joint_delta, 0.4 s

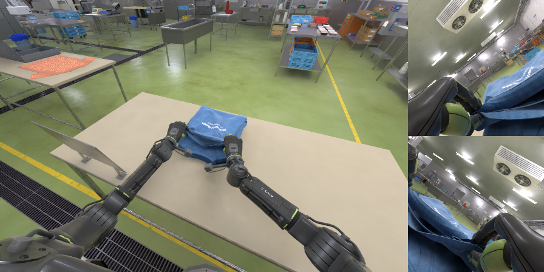R joints 40 9 -64 77 -40 -44 83, 629 45 903, 69 15 -70, 69 15 71, 3, tips 17 41 123, 21 60 126, 5 58 127, -13 51 122, -28 53 109. L joints 22 26 -22 82 -17 -19 48, 665 265 903, 71 -2 -71, -71 1 -71, 0, tips 15 -43 123, 23 -56 127, 4 -57 127, -12 -47 122, -28 -50 109. Torso joints 462. Base. Head 14 43. Camera 104 22 1436, 71 18 -68, 25 -97 0

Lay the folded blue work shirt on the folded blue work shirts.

R498502490502494494512497t502527487i499480492m500487494r500500500 L489499506503494505501500t504472486i497520491m501511494 T501 B500500500
